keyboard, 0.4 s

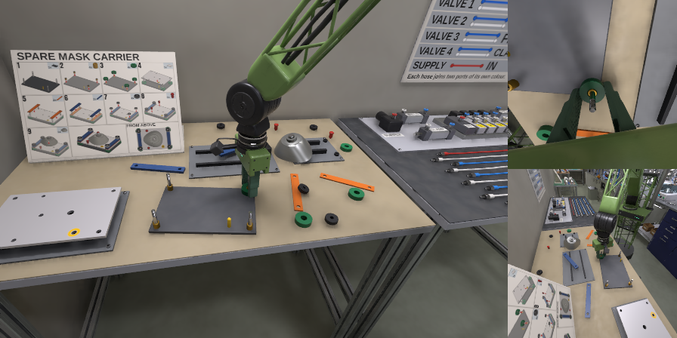R 13 433 509, 0 100 0, -36 0 93, 38. Base. Camera 446, 3 58 81, 100 -6 0

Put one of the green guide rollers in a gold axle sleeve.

> z10
